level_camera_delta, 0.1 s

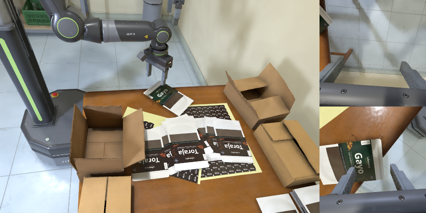R 54 568 670, 3 100 0, -78 3 63, 68. L 107 413 918, 0 100 0, -20 0 98, 110. Camera 648, 9 74 66, 99 -12 0

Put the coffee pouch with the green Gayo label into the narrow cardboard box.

R505518506500496503500 L500500500500500500500
